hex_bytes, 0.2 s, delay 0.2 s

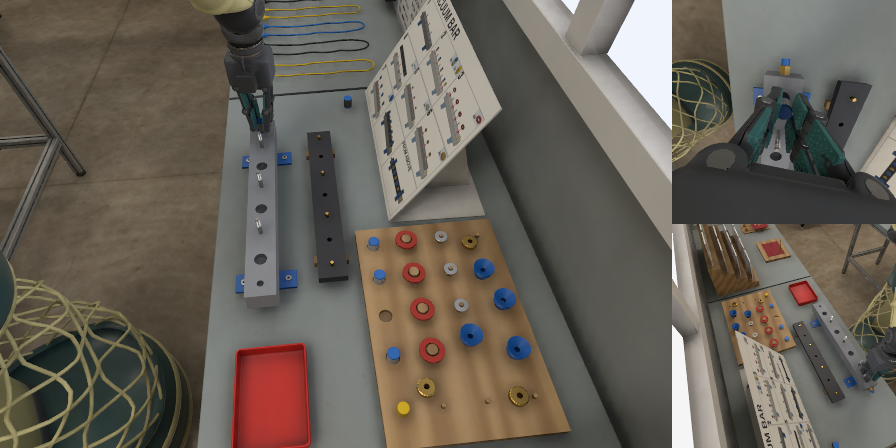R -171 577 717, 0 100 0, 100 0 -9, 15. Camera 668, -2 80 60, 100 3 0

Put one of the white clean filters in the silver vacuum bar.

8057F9837800800801FFF
